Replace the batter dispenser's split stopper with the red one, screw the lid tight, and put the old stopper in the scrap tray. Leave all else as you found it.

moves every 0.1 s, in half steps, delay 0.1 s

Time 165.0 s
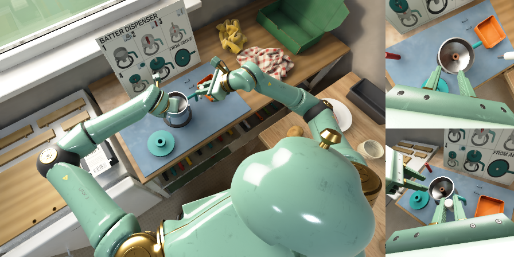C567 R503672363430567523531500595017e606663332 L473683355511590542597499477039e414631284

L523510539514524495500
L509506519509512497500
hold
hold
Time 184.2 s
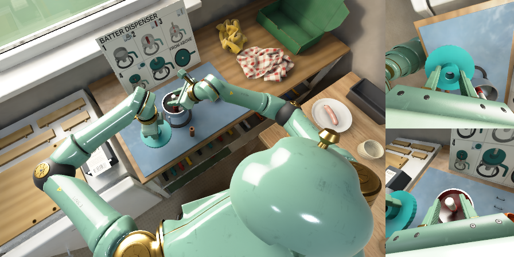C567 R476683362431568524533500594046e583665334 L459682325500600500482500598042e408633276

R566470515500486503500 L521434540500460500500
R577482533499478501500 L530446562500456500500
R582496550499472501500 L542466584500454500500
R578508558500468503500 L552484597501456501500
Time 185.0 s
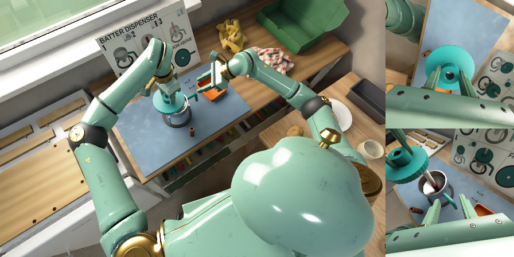C567 R502683377425566500499499600046e601660335 L474669355500600499430501572042e432626298

R497554497507476502500 L510522526503484500500
R495536494504486502500 L503516509503494500500
R496518496503492500500 L500508500
hold
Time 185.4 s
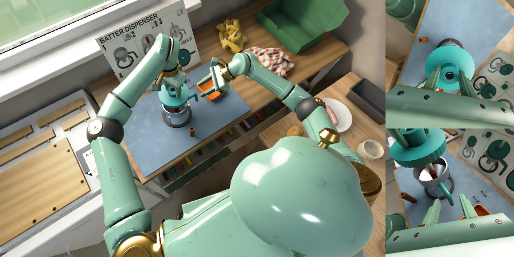C567 R503695378425565488481495598046e597662335 L477673362500600500421500562042e438629301

L499500499
hold
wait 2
L500500497
L500502494500498500500
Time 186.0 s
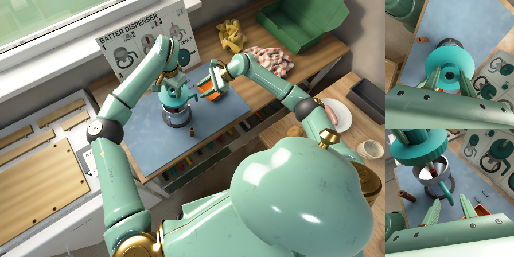C567 R503695377425565488480495598046e597662335 L477674362500600500421500562042e438629301

L499504493
L496506493
L497506494
L500508494
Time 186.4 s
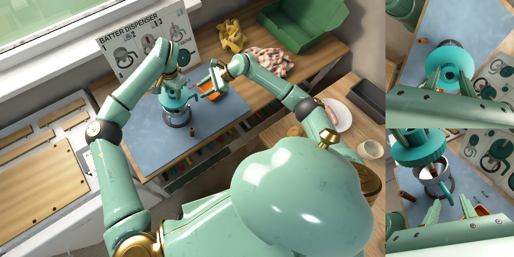C567 R502695377425565488480495598046e597662335 L476675360500600500421500561042e437630300

L500508497
L501508499
L500508500
L500508500
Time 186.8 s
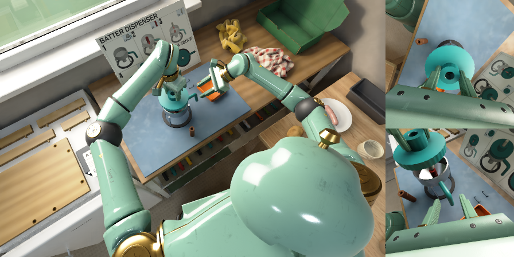C567 R503695377425565488480495598046e597662335 L476677360500600500421500561042e437632300

hold
hold
hold
R497510497 L500506497500494500500
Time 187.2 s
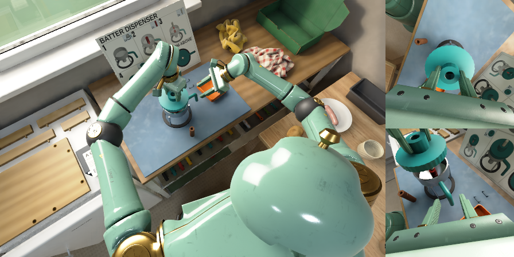C567 R503695377425565488480495598046e597662335 L476678360500600500421500561042e437632300

R492524497 L500516497500484500500
R482540495 L500528497500474500500
R475548493499500499500 L501536499500470500500
R475548493 L500536500500474500500
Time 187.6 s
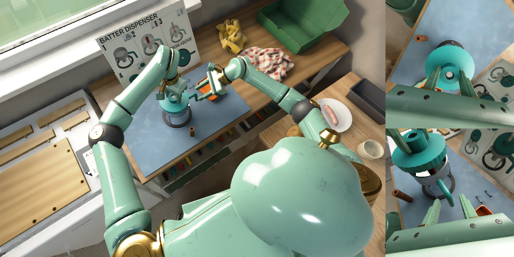C567 R499703377426566488480495598046e593665334 L476684360500600500412500547042e437637300

R476540495 L499528499500484500500
R482528495e478516491 L500518497
R487516495500502500460 L500512497500498500500
R493506498500502500460
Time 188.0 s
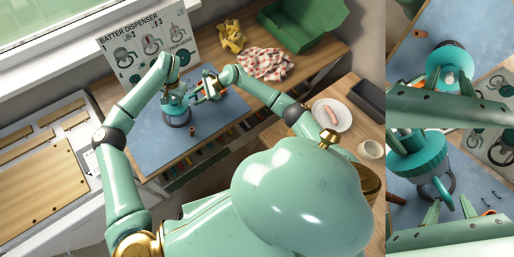C567 R495709376426566488480496598041e588668332 L476688360500600501409500540042e437639299

R499500501501500499460
hold
L500508497500504500500
L500506497500518500500
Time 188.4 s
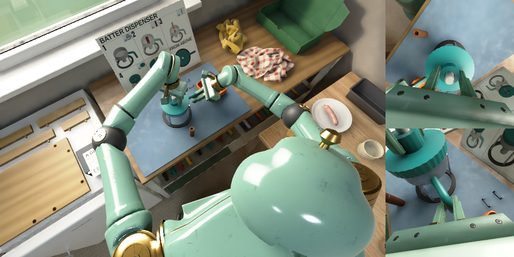C567 R495710376426566488480496598014e588668332 L476688360500600501409499541042e437639300

L500506497499540499500
L499506499497566500500
L500506497497588500500
R500500500500500500500 L500504497497602500500
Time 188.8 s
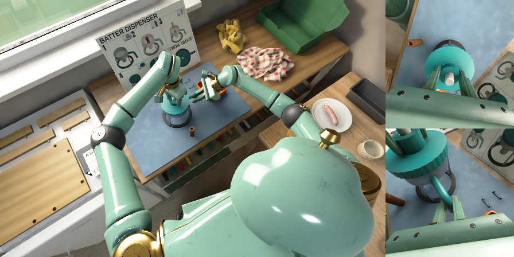C567 R495709376426566488480495598015e588668332 L476688361500600501435499576042e437637300

L500502497499610499500
L502502496499612499500
L502502496499614499500
L502502496499614499500
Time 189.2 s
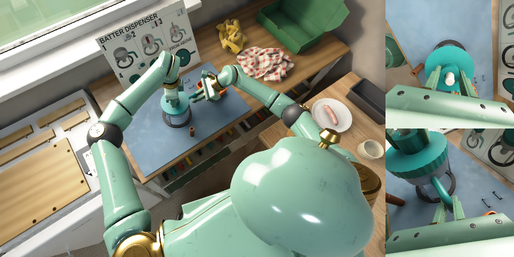C567 R495709376426566488480495598015e588668332 L476688361500600501512499599042e436632300

L502502496497614500500
L503504494499614501500
R501500499 L503502494499614499500
L503502494499614499500
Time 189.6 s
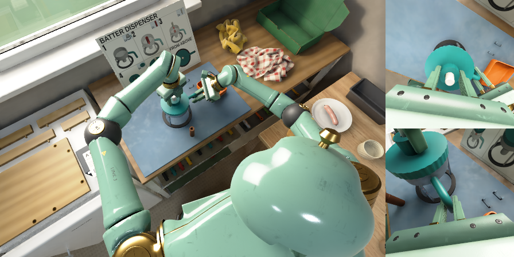C567 R495709376426566488480495598015e588668332 L476688362500600501582500557042e437628300

L503502494497614500500
L502502493497614500500
L502502493499614499500e499494499
L503502492499612501500
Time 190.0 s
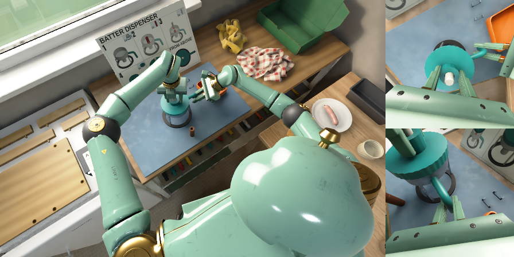C567 R495709376426566488480495598015e588668332 L476688362500600500599500486042e437626301

L503502492499612501500
L502504493497614500500
L502504493497614500500
L500504492499612501500
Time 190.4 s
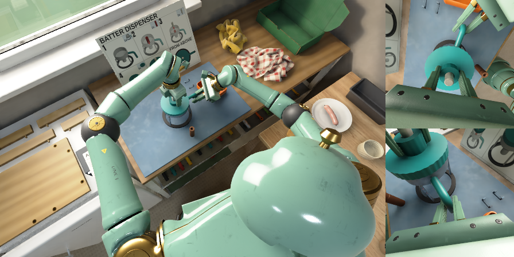C567 R495709376426566488480496598015e588668332 L477689362500600500547500412042e438623301

L502504490500612500500
L499502490499614501500
L499502490499612501500
L499502493499612501500
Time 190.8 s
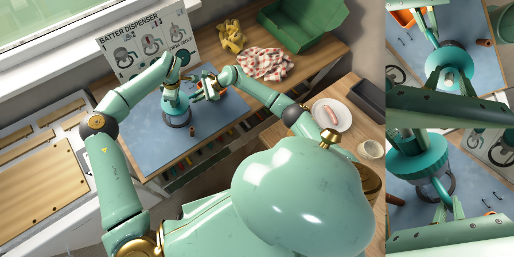C567 R495709376426566488480495598015e588668332 L477689361500600500465500406042e438620301

L499502493499610501500
L499502493500602500500
L499502493500588500500
L499502493500566500500
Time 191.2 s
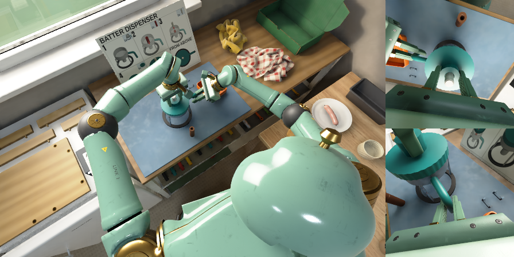C567 R495709376426566488480495598015e588668332 L477689360500600500411500455042e438619301

L500502494500544500500
L500502494500522500500
L500502494500508500518
hold
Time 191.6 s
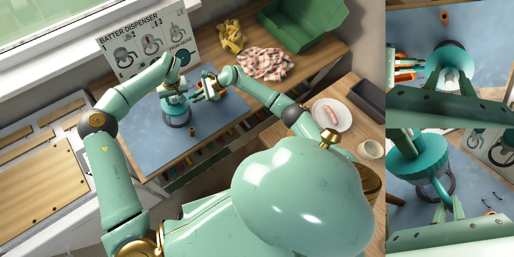C567 R495709376426566488480495598015e588668332 L477689360500600500404500473053e438618301

hold
hold
L500498500500498500500
L500496500500484500500
L500494500500468500500e497506500
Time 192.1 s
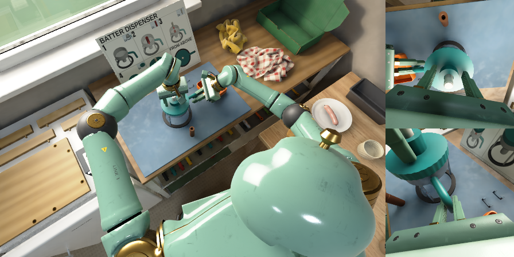C567 R495710376426566488480495598015e588668332 L477689360500600500404500472060e438618300

L500494500500448500500
L501498499500432500500
L503498500500420500500
L503498500500414500500
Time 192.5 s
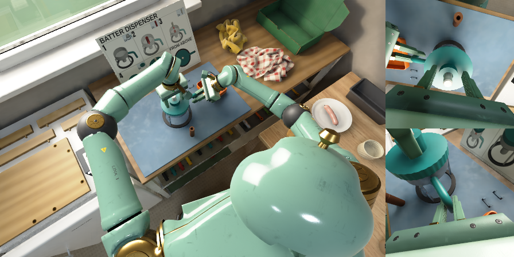C567 R495710376426566488480495598015e588668332 L477688360500600500424500435060e438620301

L501500501500410500500
L500500500500412500500
L501498499500420500500
L501498499500430500500
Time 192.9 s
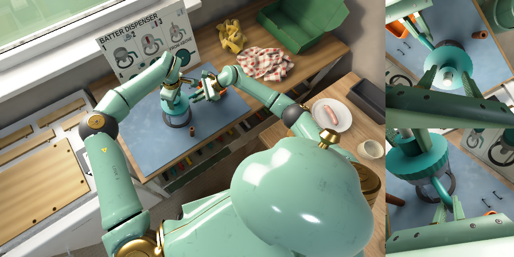C567 R495710376426566488480495598015e588668332 L477688360500600500480500402060e438621301

L500500500500448500500
L500500500500468500460
L500498500500484500460
L501498499500494500460
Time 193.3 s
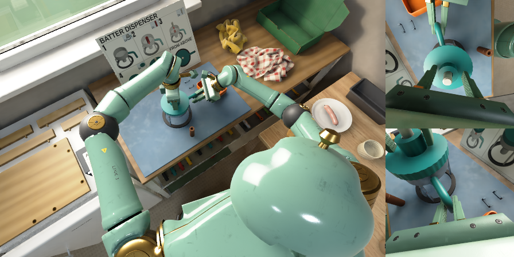C567 R495709376426566488480495598015e588668332 L477688361500600500514500401043e438622301

L502500496500500500490
L502500496500504500490
L502500496500516500490
L502500496500530500500
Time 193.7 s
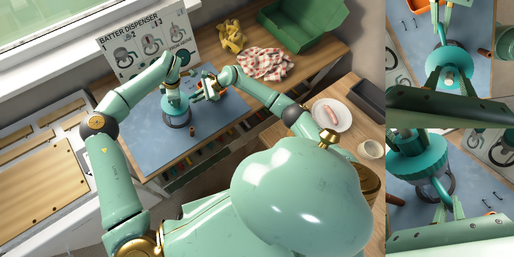C567 R494709376426566488480495598015e588668332 L477688361500600500514500401042e438621301

L502500496500548500500
L502500496500562500500
L502500496500574500500
L502500496500580500500
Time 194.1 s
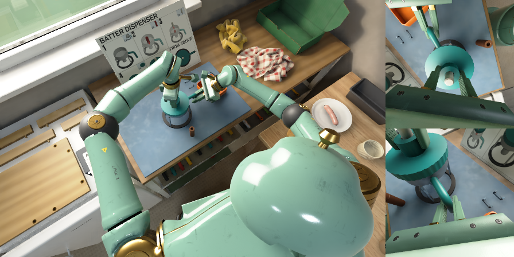C567 R494709376426566488480495598015e588668332 L477688361500600500476500403042e438620301

L500500497500574500500
L500500497500564500500
L500500497501548499500
L502498496501532499500
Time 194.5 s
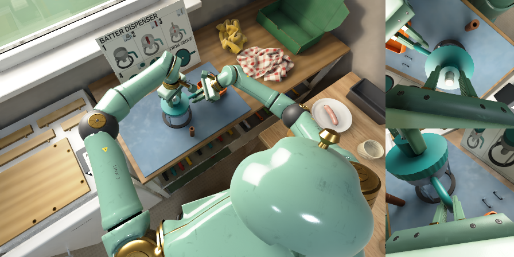C567 R495709376426566488480495598015e588668332 L477688361499600500432499427042e438619301

L502498496500516500500
hold
hold
L500500497501516499500
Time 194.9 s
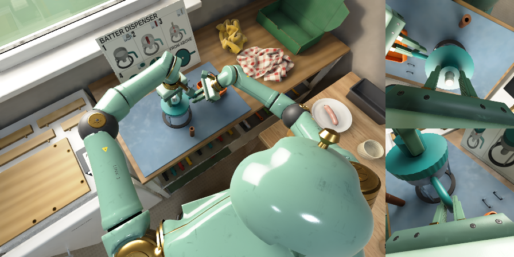C567 R495709376426566488480495598015e588668332 L477688360499600500425499434042e438619301

L500500497500532500500
L500500497499546499500
L500500497499554499500
L502500496500548500500
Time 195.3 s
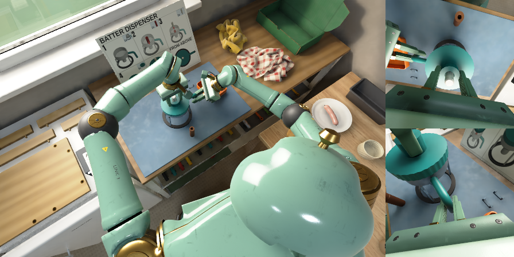C567 R495710376426566488480496598015e588668332 L477689360499600500411500454042e439618301

L502500496500532500500
L502500496500516500500
hold
hold
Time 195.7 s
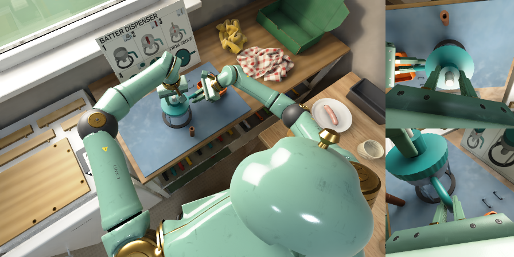C567 R495709376426566488480495598015e588668332 L477689360499600500404499473042e439618301

L501498499500500500500
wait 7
L501498499500500500517
hold
hold
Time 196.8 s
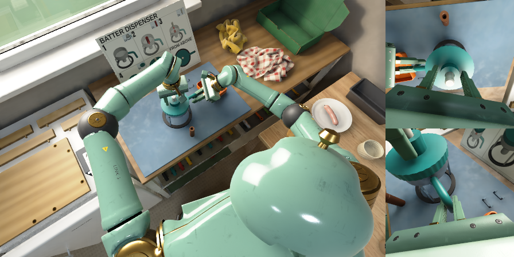C567 R495710376426566488480495598015e588668332 L477688360499600500404499473059e439618301

hold
hold
L500498500500494500500
L500496497500484500500
L503496497500468500500
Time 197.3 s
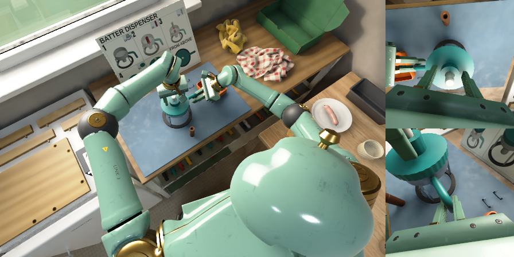C567 R495710376426566488480495598015e588668332 L477688360499600500405499467059e439618301

L501498499500452500500
L500500500500446500500
L500500500501446499500
L500500500501456499500
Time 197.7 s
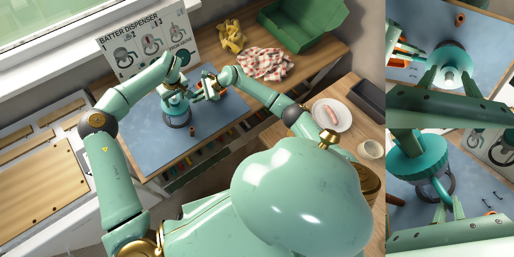C567 R495710376426566488480495598015e588668332 L477688360499600500421499439059e439618301

L500498500500470500460
L501498499500482500460
L501498499500492500460
L500498497500500500490
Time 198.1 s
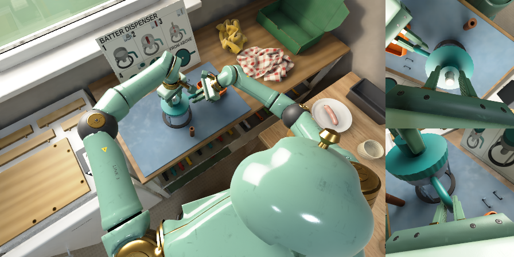C567 R495710376426566488480495598015e588668332 L477688361500600500436500423042e438619301

L500498497500502500490
L500500497500510500490
L500500497500522500500
L500500497500538500500
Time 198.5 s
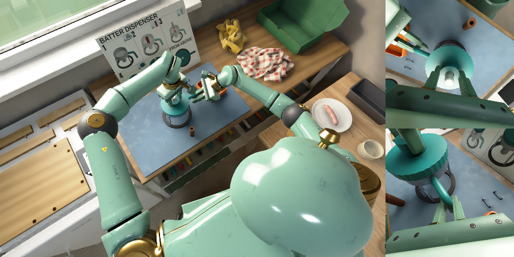C567 R495710376426566488480495598015e588668332 L477688360500600500430500429042e438618301

L500500497500552500500
L500500497500552500500
L501500499500538500500
L501500499500522500500
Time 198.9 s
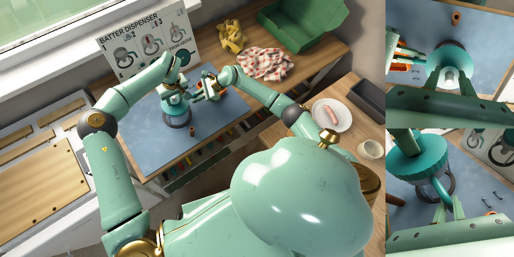C567 R495710376426566488480495598015e588668332 L477688360500600500410500456042e438618301

hold
hold
L501500499500516500500
L501500499500530500500
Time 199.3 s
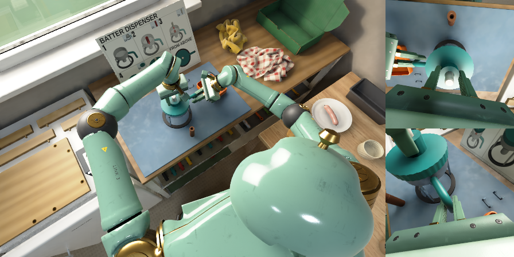C567 R495710376426566488480495598015e588668332 L477688360500600500407500463042e438618301

L501500499500546500500
L501500499500554500500
L501500499500546500500
L501500499500532500500
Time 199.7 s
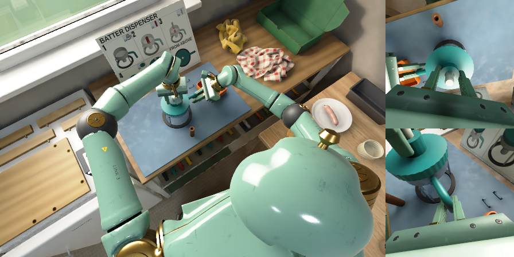C567 R495710376426566488480495598015e588668332 L477688360500600501400500492042e439617301

L504500499500518500500
hold
hold
L503500497
R500500500500500500500 L500500500500500500500
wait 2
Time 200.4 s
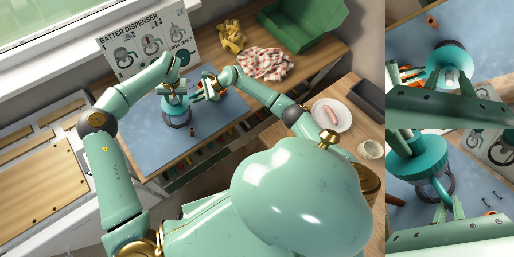C567 R495710376426566489481495598015e588669332 L477688360500600501400500502042e439617301

hold
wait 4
R500500500500500500534 L500500500500500500524
hold
hold
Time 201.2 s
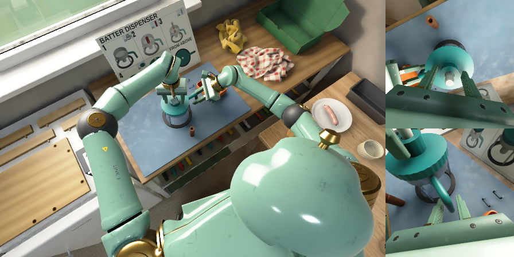C567 R495710376426566488481495598049e588669332 L477688361500600500400500502066e439617301

hold
hold
R506490500 L503490497
R513476502 L503476494497496500505
R523452504 L503456492493484498500
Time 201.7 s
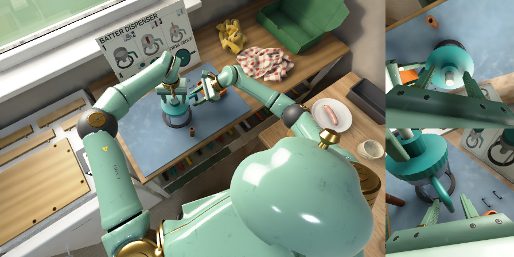C567 R495708376426566489481496598049e590668333 L477687360500600500400500501068e439616301

R530428505499500499503 L500440489490470498507
R527420494496504496500 L492438480487454498500
R515424472495510494494 L484448468482440495508
R499446443493514493500 L478466455481428491500
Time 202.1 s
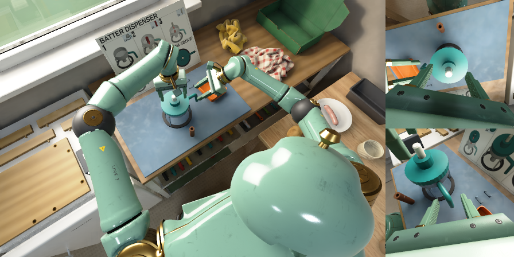C567 R501694376427567489483497599052e598662335 L476675357503600493403501474086e437610299

R485474419495518491500 L475482444479420489507
R475496400497520491500e518522484 L474490440481418485500
R470506391499522490500 L475492441482418481508
R473506394500522492500 L477492443485416478500
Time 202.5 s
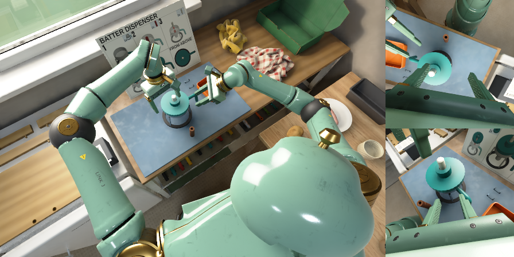C567 R498689360430571496495500600044e602663333 L472671347517597485429501429093e426610292

R477506401499520493503 L475494444487414477507
R485504422497516494500 L474494448491416476500
R489502447499510496495 L471492451495416474500
R495502472500504497500 L473492454501420475500
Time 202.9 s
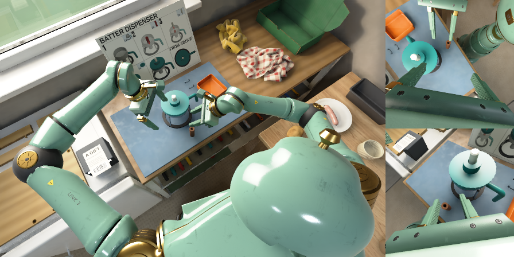C567 R493690339434575507511501599047e599667331 L465670334542591498493501400108e403619269

R498500489 L478492458502428476500
R500500497500500500500 L481492468502442482500
L487494480500462489500
L495498488500480494500
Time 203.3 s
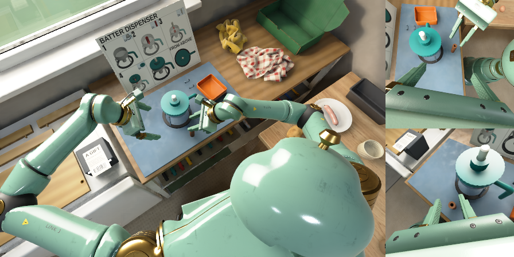C567 R493691336435576508513500599042e599668331 L460668326550583524542501409108e395624250

L499500496500492497500
R500498500
hold
hold
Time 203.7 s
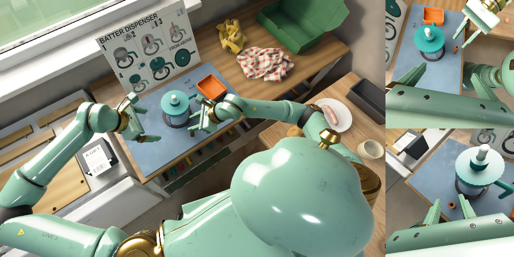C567 R493690336435576508513500599042e598668331 L460668325551582527547500412108e394624248

R500506497
R499518496
R499534496
R499548499
